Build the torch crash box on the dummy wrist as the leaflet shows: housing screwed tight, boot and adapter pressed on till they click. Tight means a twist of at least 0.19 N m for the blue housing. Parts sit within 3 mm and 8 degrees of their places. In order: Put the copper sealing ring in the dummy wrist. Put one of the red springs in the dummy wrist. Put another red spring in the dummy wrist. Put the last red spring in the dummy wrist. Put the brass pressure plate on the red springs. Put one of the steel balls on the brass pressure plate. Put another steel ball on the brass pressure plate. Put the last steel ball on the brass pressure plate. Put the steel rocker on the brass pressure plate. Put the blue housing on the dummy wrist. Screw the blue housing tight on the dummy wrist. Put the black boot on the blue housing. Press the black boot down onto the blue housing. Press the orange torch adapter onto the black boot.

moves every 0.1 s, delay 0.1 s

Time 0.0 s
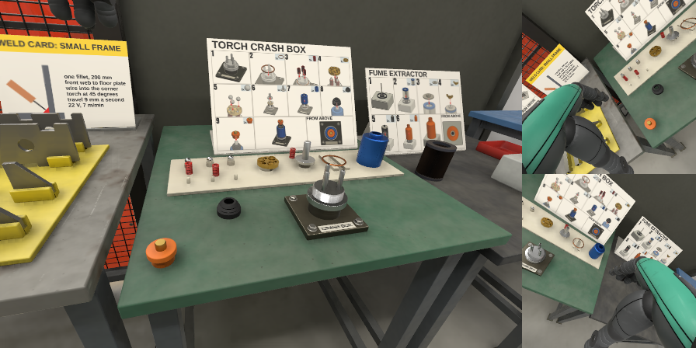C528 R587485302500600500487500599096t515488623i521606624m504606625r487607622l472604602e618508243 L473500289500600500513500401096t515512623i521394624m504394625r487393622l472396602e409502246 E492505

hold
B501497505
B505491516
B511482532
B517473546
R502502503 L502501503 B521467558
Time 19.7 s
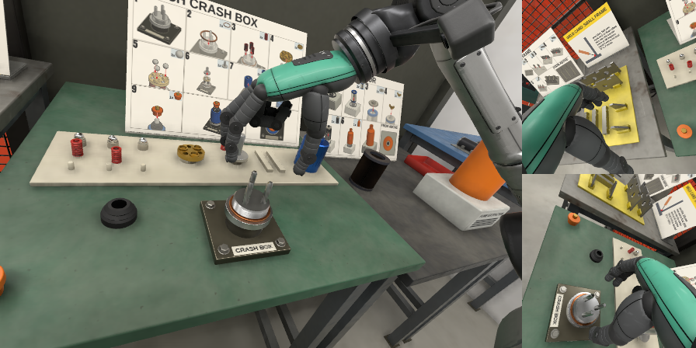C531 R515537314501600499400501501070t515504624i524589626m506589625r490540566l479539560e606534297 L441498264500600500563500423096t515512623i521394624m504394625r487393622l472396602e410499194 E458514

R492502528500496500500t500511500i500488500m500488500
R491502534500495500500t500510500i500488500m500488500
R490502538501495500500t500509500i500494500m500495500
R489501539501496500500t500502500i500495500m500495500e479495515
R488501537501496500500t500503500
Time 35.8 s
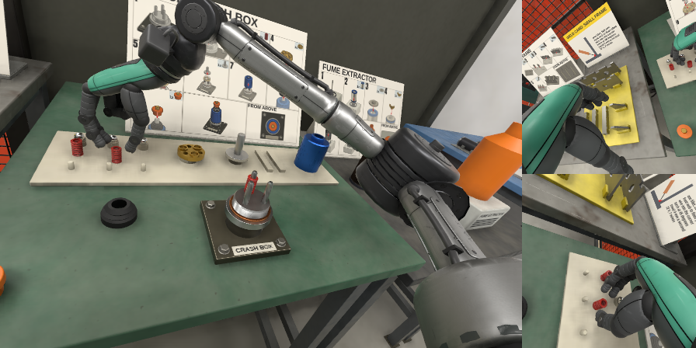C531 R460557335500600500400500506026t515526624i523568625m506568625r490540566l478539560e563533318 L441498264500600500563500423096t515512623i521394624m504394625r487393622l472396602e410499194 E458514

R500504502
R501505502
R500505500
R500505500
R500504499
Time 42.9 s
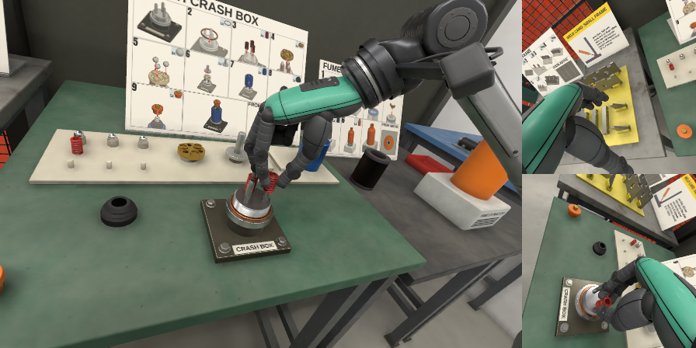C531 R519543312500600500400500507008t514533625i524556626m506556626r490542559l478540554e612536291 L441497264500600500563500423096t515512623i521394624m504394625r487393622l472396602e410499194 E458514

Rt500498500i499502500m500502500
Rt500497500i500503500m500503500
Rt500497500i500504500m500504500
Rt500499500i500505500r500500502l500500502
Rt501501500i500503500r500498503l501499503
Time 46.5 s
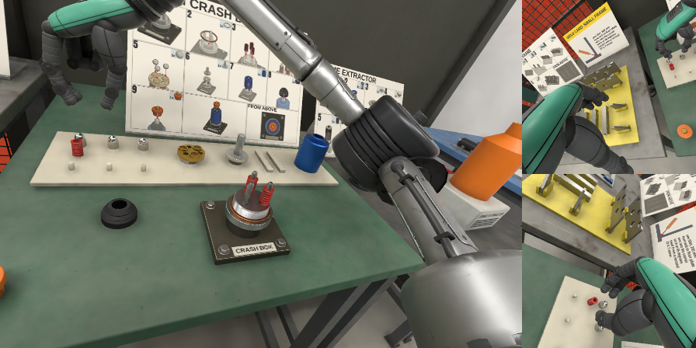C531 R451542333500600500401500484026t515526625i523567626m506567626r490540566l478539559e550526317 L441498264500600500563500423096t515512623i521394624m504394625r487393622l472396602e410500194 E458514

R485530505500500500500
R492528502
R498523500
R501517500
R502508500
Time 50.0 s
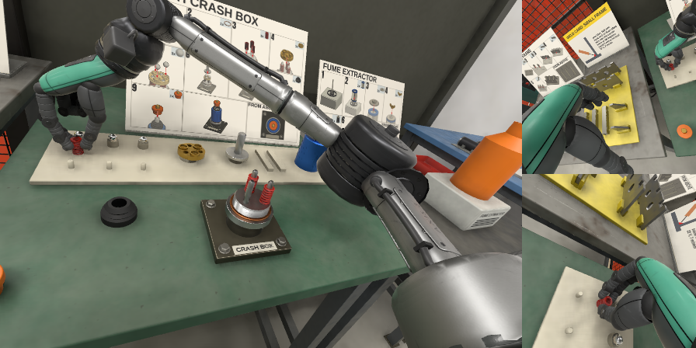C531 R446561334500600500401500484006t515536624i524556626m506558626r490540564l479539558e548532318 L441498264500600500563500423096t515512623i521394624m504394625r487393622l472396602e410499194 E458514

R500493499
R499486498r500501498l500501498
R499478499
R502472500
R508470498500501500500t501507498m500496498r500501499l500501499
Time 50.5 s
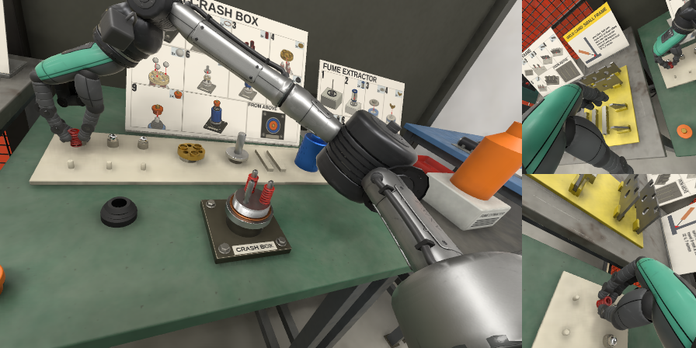C531 R446556333500600500401500484006t515536625i524556626m506558626r490541560l479540554e546530318 L441498264500600500563500423096t515512623i521394624m504394625r487393622l472396602e410499194 E458514

R515473495500503500500
R523478492500505500500e523490500
R530483490500506500500
R534486490500507500500
R536486490499507500500
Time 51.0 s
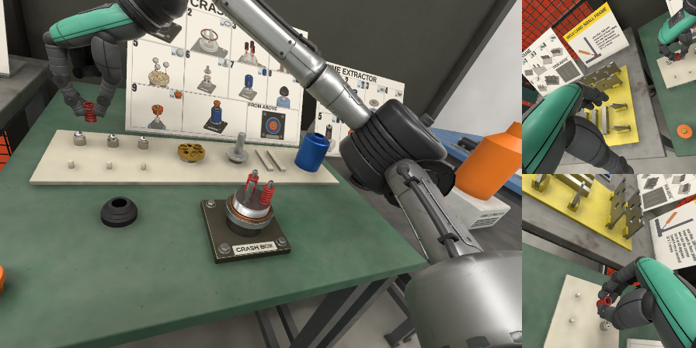C531 R455543330500600501400500490006t515536625i524556626m506558626r490542559l479541554e555526317 L441498264500600500563500423096t515512623i521394624m504394625r487393622l472396602e410499194 E458514

R536486490499507500500
R534486489499506500500
R533487488500506500500
R533489487500507499500e529497492
R533491487499507499500
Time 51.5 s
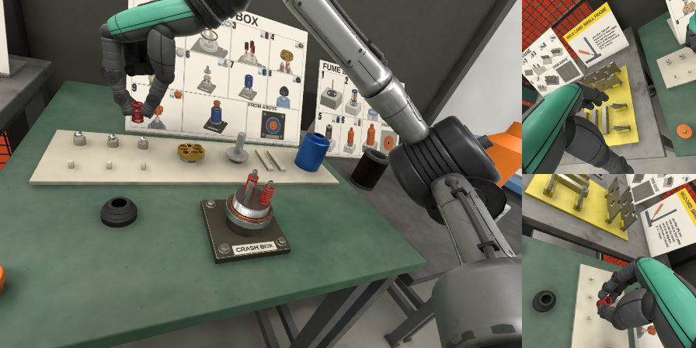C531 R474536325499600501400499503006t515536625i524556626m506558626r490542559l479541554e572526315 L441498264500600500563500423096t515512623i521394624m504394625r487393622l472396602e410499194 E458514

R534492487499507500500
R536496486499507500500
R536497486500507499500
R535497486500507499500
R535497485499507499500
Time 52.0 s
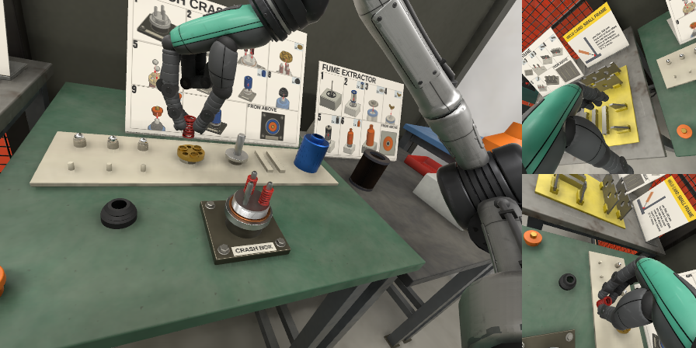C531 R492533318499600500401499517006t515536625i524556626m506558626r490542559l479541554e589528309 L441498264500600500563500423096t515512623i521394624m504394625r487393622l472396602e410500194 E458514

R535497485499507500500
R534499486500507500500
R528503489500505499500
R521508493499504499500
R511513497
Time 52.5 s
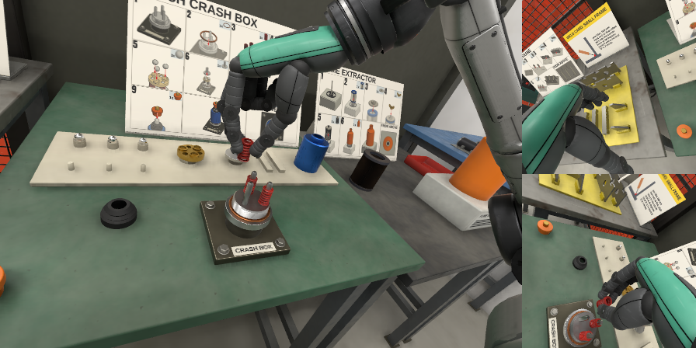C531 R508533311499600501404499528006t515536625i524556626m506558626r490542559l479541554e603532300 L441498264500600500563500423096t515512623i521394624m504394625r487393622l472396602e410500194 E458514

R504513499
R500508500
hold
R500500500
hold
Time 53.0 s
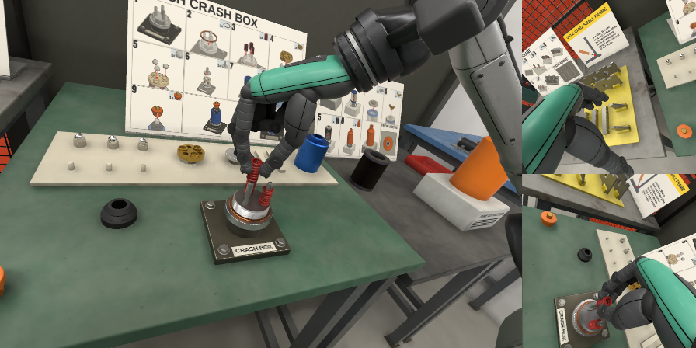C531 R512538310500600499405500530006t515536625i524556626m506558626r490542559l479541554e607534296 L441498264500600500563500423096t515512623i521394624m504394625r487393622l472396602e410500194 E458514

hold
R500500500
R501501500
R501503499
R501504499
R500504500
R500505500
R500505500
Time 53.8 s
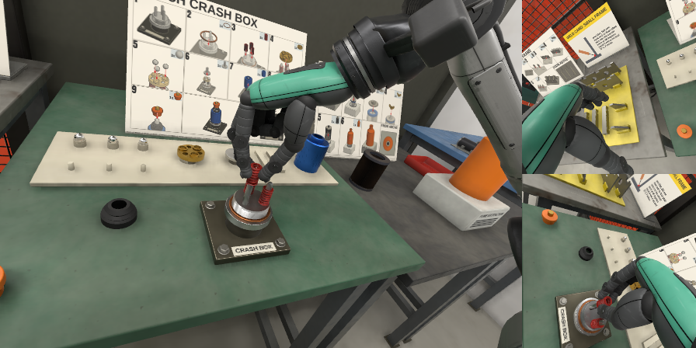C531 R513540310500600500405500530006t515536625i524556626m506558626r490542559l479541554e608534295 L441498264500600500563500423096t515512623i521394624m504394625r487393622l472396602e410499194 E458514

R500505500
R501505500
R501505499
R500504499
R500503500
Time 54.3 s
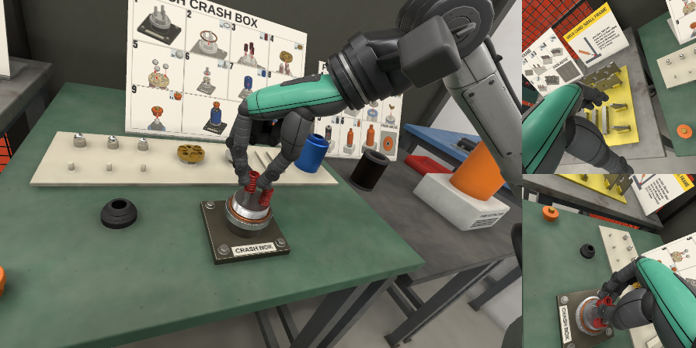C531 R513543310500600500405500530006t515536625i524556626m506558626r490542559l479541554e609535294 L441498264500600500563500423096t515512623i521394624m504394625r487393622l472396602e410500194 E458514

R500503500
R500502500
hold
R500500500
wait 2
Rt500505499m500498499
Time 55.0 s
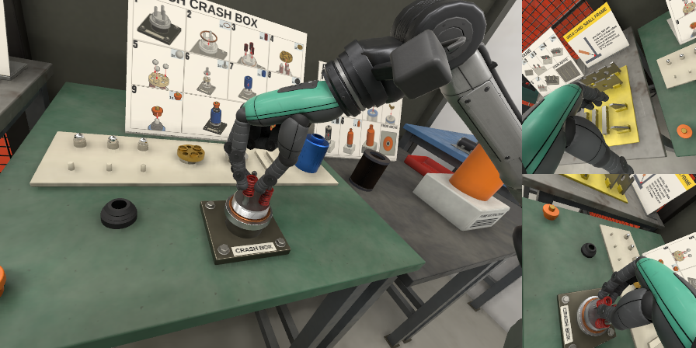C531 R512544310500600499405500530006t515536625i524556626m506558626r490542559l479541554e610535293 L441498264500600500563500423096t515512623i521394624m504394625r487393622l472396602e410499194 E458514

Rt500501500i500499500m500499500
Rt500499500i500501500m500501500
Rt500499500i500502500m500502500
Rt500498500i500502500m500502500
Rt500498500i500503500m500503500
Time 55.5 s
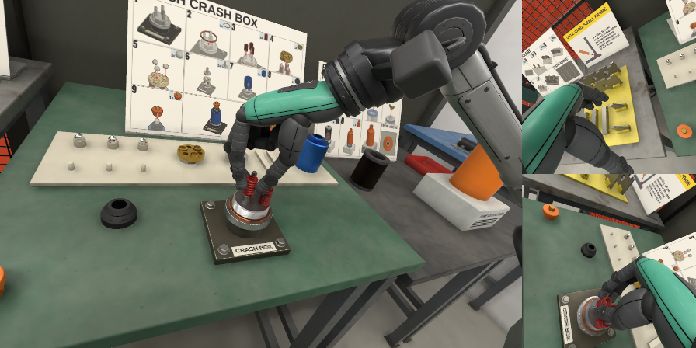C531 R513544310500600499405500530009t515534625i524557626m506559626r490542559l479541554e610535293 L441498264500600500563500423096t515512623i521394624m504394625r487393622l472396602e410499194 E458514

Rt500496500i500507500m500505500r500500501l500499501
Rt500498499i500505499m500503499r500500502l500498503
Rr500500503l500499504
Rr499500503l500499504
R500499500l500500502
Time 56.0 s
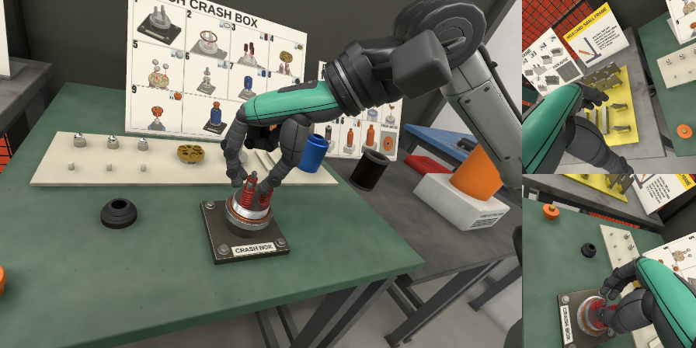C531 R513544310500600499405500530017t515531624i524563626m506563625r490541561l479539556e610535293 L441498264500600500563500423096t515512623i521394624m504394625r487393622l472396602e410500194 E458514

R500496500r500500502l500500502
R500492500r500500502
R501488500i500499500
R501486500r500499501
R500487499r500499501
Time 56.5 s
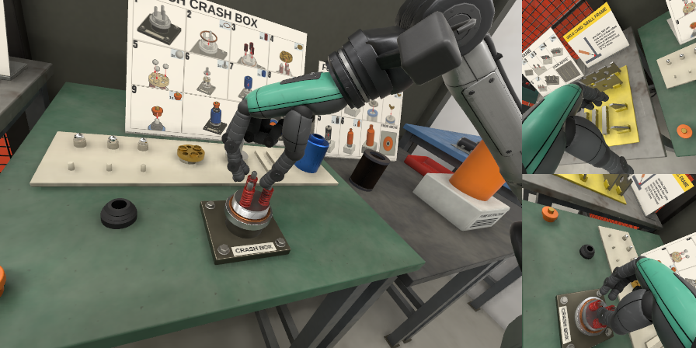C531 R513541310500600499405500531017t515531624i524563625m506563625r490541565l478539559e609535295 L441498264500600500563500423096t515512623i521394624m504394625r487393622l472396602e410500194 E458514

R500491500
R500496500
hold
hold
R497500505501498500500t500496500i500504500m500504500
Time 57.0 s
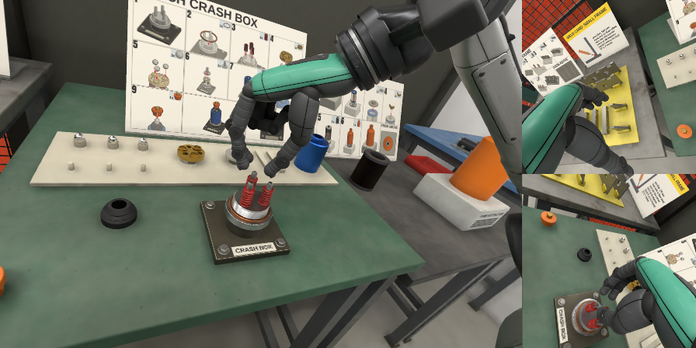C531 R513538310500600499405500530017t515531624i524562625m506563625r490540566l478539559e607534296 L441498264500600500563500423096t515512623i521394624m504394625r487393622l472396602e410500194 E458514

R493501512500497500500t500490500i500510500m500509500
R488502519500495500500t500485500i500515500m500514500
R485502525500493500500t500483500i500517500m500517500
R482502529500492500500t500485500i500515500m500515500
R480502532501492500500m500509500e479493517
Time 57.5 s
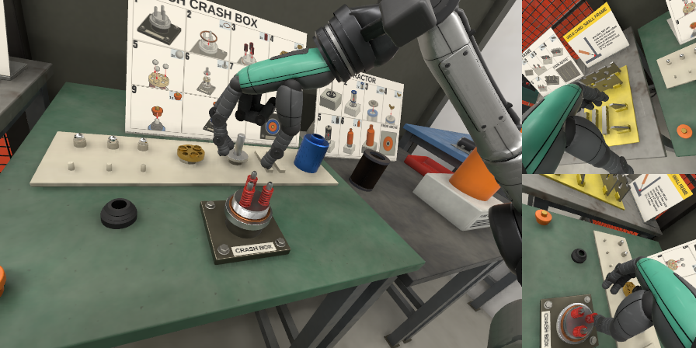C531 R508538318500600500403500523046t515517624i524577626m506577625r490540566l478539559e603533300 L441498264500600500563500423096t515512623i521394624m504394625r487393622l472396602e410500194 E458514

R480501534501491500500
R481500534501491500500
R480502533500491500500e475494516
R478502532501491500500
R479503531501491501500
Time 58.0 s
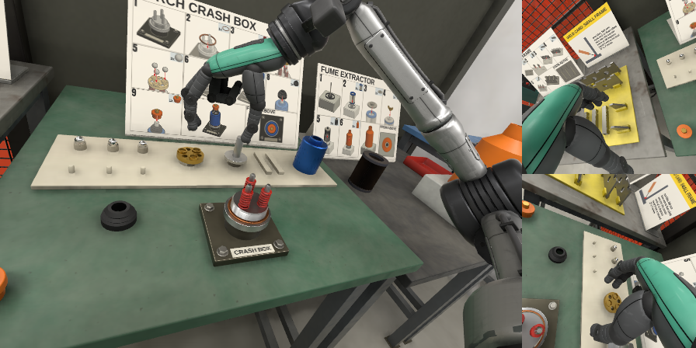C531 R498540334500600499400501509064t515507624i524586625m506586625r490540566l478539559e589531310 L441499264500600500563500423096t515512623i521394624m504394625r487393622l472396602e409500194 E458514

R480507529501492501500
R484517524501494500500
R487525518501495500500
R492530511
R497529505
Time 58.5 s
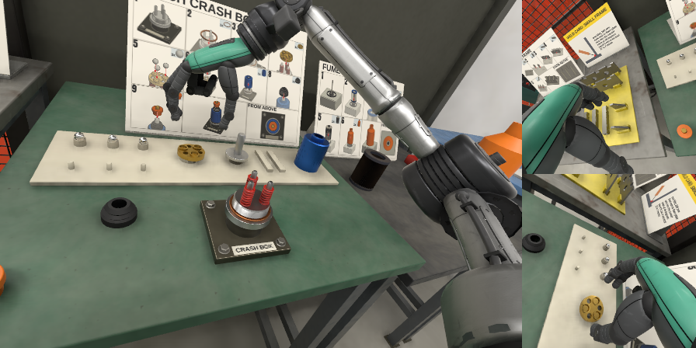C531 R488546349501600500400501493064t515507624i524586625m506586625r490540566l478539559e577530315 L441498264500600500563500423096t515512623i521394624m504394625r487393622l472396602e410499194 E458514

R500523501
R501516500
R500509500
hold
hold
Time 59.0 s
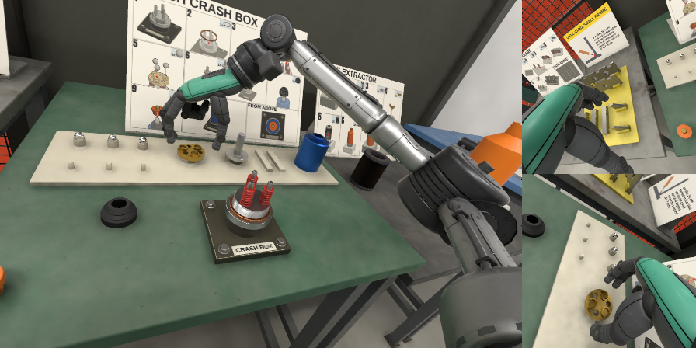C531 R487557351500600500400500493064t515507624i524586625m506586625r490540566l478539559e579534314 L441498264500600500563500423096t515512623i521394624m504394625r487393622l472396602e410499194 E458514

hold
R500500500
R499501501
R498503501
R499504501
R499505501
